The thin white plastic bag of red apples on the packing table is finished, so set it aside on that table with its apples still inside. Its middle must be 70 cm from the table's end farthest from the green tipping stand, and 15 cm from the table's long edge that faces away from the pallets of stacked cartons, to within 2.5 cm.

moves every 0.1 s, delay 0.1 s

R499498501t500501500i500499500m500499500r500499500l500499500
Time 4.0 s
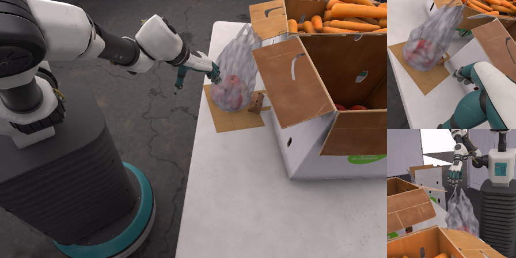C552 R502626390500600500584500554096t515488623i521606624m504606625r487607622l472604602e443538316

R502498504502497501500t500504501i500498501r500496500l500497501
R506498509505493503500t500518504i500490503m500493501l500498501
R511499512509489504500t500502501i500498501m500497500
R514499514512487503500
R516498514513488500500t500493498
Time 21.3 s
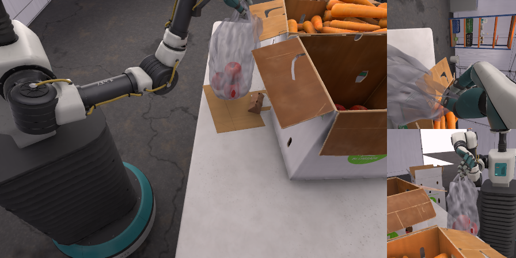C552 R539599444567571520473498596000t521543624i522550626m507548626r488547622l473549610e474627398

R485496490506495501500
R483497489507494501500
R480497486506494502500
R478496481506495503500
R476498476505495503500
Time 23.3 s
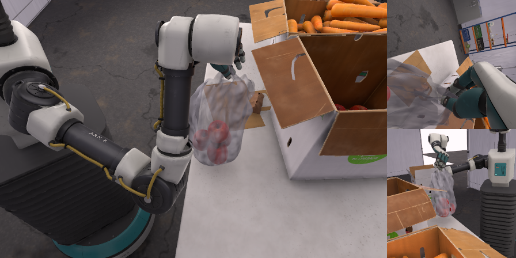C552 R525602367545588515474497597000t522544624i522551626m507546625r488547622l473549610e480623305

R512501451496505506500
R510501456497504506500
R509500462498504505500
R507501469498503504500
R506501473499503504500
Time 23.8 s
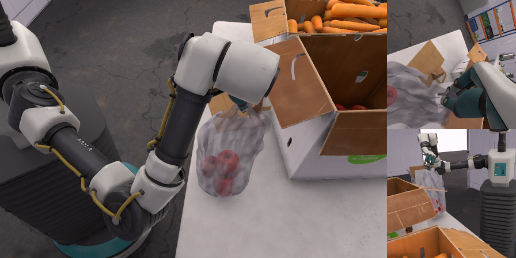C552 R531604344537593507482500598000t522544624i522552626m507545625r488547622l473549610e472615294

R505505478500502504500
R503505480500502503500
R502508484499501504500
R500507488499501504500
R501512495499500504500
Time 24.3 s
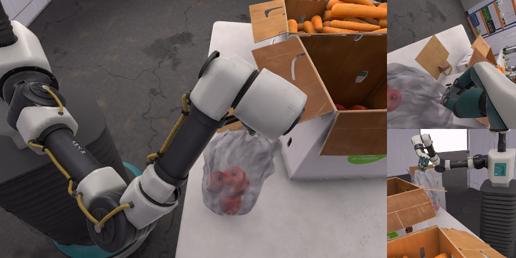C552 R534609332531595505484500599000t522544624i522552626m507545625r488547622l473549610e469613290

R500512497499500504500
R500514500499499504500
R499512499499499504500
R500511499499499504500
R499507499
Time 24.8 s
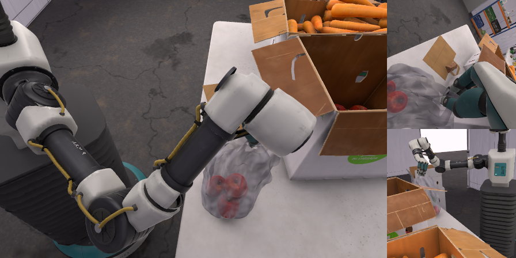C552 R535617331524597504483500599000t522544624i522552626m507545625r488547622l473549610e469615290

R499503500500500501500
R498500500
hold
hold
hold
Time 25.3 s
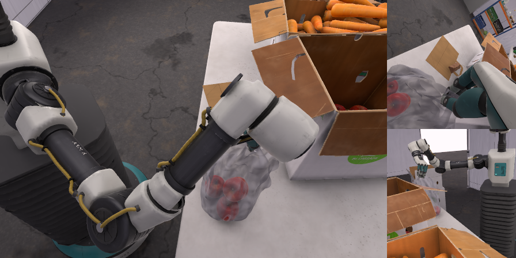C552 R536619331522597504483500599000t522544624i522552626m507545625r488547622l473549610e469615290

hold
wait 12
Rt499529486i497481492m498494496r500501500l499501500
Rt495509497i499499500m498507501r498515504l497510502
Rt493471504i501529503m498539506r498536504l495535501
Rt494448500i502545500m499558502r497552499l499546496
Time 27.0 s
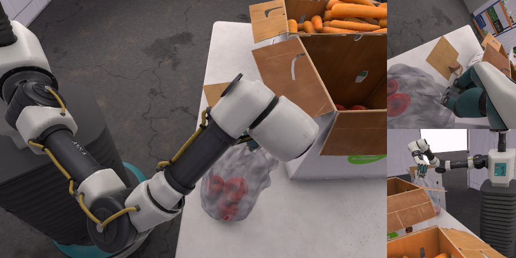C552 R536619331522597504483500599000t520543624i522554627m504549625r486557625l470556611e469615290

Rt497447497i499545497m500545498r501538496
Rt499469495m501522496r503519496l503516494
Rt500490497i498513496m501508498r502507498l502509495
Rr501503499
R498496500t500501500l501502499
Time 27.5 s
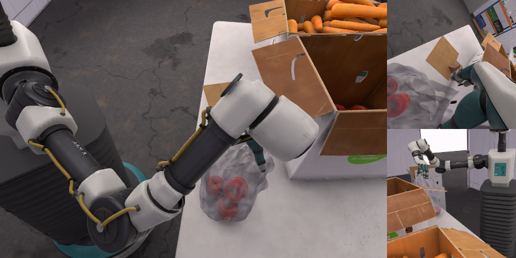C552 R536619331522597504483500599096t515489623i521598626m504603625r487603622l471599605e469615290

R497489500501501499500
R495480500502501497500l501499501
R494471500502502496500
R494468500503502495500l500502499
R493468499504502495500
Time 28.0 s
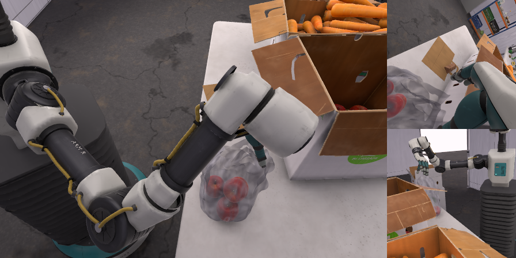C552 R534610331526596506485498599096t515490623i521599626m504604625r488605622l472602604e470613291

R493469498505503495500
R494472498505503495500
R495477499504502496500
R497486501
hold
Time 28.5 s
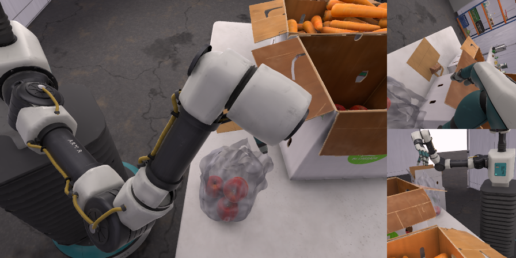C552 R532597330535593512489491599096t515490623i521599626m504604625r488605622l472603603e470610290

hold
R498499500
hold
R498498500500500499500
hold
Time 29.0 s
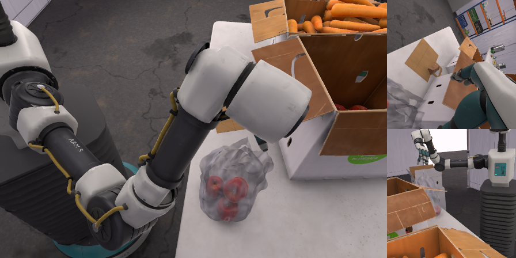C552 R532596330534593512489491599096t515490623i521599626m504604625r488605622l472603603e469610290

hold
hold
hold
hold
hold
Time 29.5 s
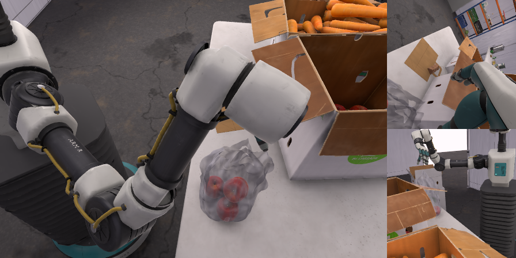C552 R532596330535593512489491599096t515490623i521599626m504604625r488605622l472603603e469610290

hold
hold
hold
hold
hold
